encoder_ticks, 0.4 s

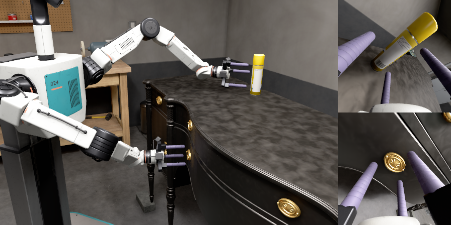R joints 65 -15 52 77 -56 96 6, 536 309 770, 88 47 0, 0 0 100, 80. L joints 142 44 -25 78 132 -60 -72, 748 706 1113, 100 2 0, 1 -50 87, 116. Torso joints 709. Camera 990 -898 1476, -37 86 -35, 92 40 0
2786,1877,2635,2919,1408,3140,2112,80,3664,2552,1769,2941,3550,1363,1230,116,709

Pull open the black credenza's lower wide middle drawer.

2773,1873,2660,2869,1419,3077,2135,80,3546,2538,1852,2807,3539,1411,1276,116,709
